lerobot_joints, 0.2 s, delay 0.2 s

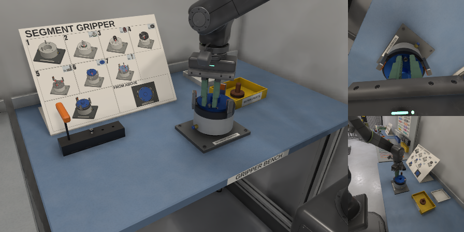R joints -29 25 98 0 57 -102, 453 143 119, 0 0 -100, 75 66 0, 16. Torso joints 438. Base. Camera -38 579 459, 72 -48 -51, -55 -84 1
{"j1.pos": -29.1, "j2.pos": 25.1, "j3.pos": 97.7, "j4.pos": -0.2, "j5.pos": 57.3, "j6.pos": -102.3, "grip.pos": 14, "t1.pos": 438.3, "forward.pos": 0.0, "left.pos": 0.0, "turn_left.pos": 0.0}

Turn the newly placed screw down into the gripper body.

{"j1.pos": -29.0, "j2.pos": 25.1, "j3.pos": 98.0, "j4.pos": 0.0, "j5.pos": 56.6, "j6.pos": -151.6, "grip.pos": 14, "t1.pos": 438.3, "forward.pos": -0.1, "left.pos": 0.0, "turn_left.pos": 0.0}
